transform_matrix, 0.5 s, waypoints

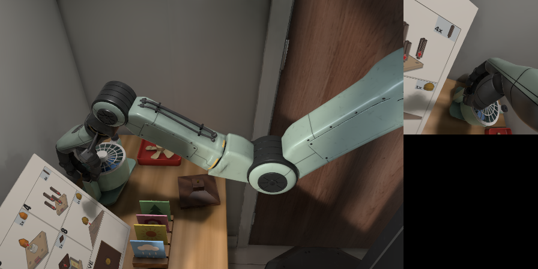R 777 -83 864, 0 0 -100, 94 -33 0, 27, tips 19 33 149, 31 79 150, 8 79 150, -13 48 80. Base. Camera 466 412 1426, 3 -76 -65, -100 -4 0
matrix: 0.333 0.943 0.002 0.777 0.943 -0.333 0.001 -0.083 0.002 0.002 -1.000 0.864; gripper: 0.027; thumb: 0.019 0.033 0.149; index: 0.031 0.079 0.150; middle: 0.008 0.079 0.150; ring: -0.013 0.048 0.080
base: 0.000 0.000 0.000

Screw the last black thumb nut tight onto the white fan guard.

matrix: -0.336 0.942 0.008 0.777 0.942 0.336 0.012 -0.085 0.009 0.012 -1.000 0.864; gripper: 0.028; ring: -0.013 0.048 0.079
base: 0.001 0.000 0.000
